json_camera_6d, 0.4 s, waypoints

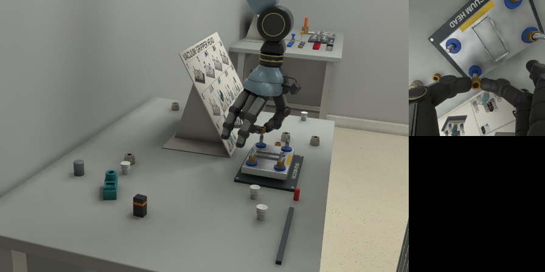R 150 -12 1212, -8 94 34, -82 13 -56, 11, tips 0 -20 157, 30 94 176, 0 14 160, -30 95 176. Base. Camera 488, 5 -93 -35
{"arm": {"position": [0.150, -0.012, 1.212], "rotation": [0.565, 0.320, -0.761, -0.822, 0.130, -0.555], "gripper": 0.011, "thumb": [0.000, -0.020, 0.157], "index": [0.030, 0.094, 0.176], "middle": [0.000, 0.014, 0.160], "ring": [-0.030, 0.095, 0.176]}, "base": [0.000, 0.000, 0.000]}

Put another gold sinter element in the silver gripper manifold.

{"arm": {"position": [0.149, -0.002, 1.216], "rotation": [0.565, 0.320, -0.761, -0.822, 0.130, -0.555], "gripper": 0.000, "thumb": [0.000, -0.014, 0.154], "index": [0.030, 0.095, 0.176], "middle": [0.000, 0.004, 0.154], "ring": [-0.030, 0.094, 0.176]}, "base": [0.000, 0.000, 0.000]}
